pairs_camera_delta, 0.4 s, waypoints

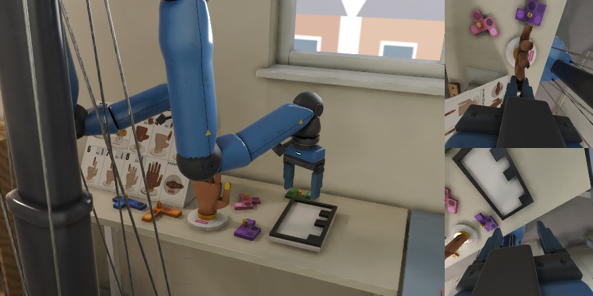R 207 107 1240, 0 93 37, 71 27 -66, 74. L -80 42 1378, 7 93 36, -39 36 -85, 12. Base. Camera 741, 0 -93 -37

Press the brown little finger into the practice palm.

R: position x=+0 y=+0 z=+0 | L: position x=+0 y=+5 z=+1 grip=-12 | base forward=+0 left=+0 turn_left=+0.0
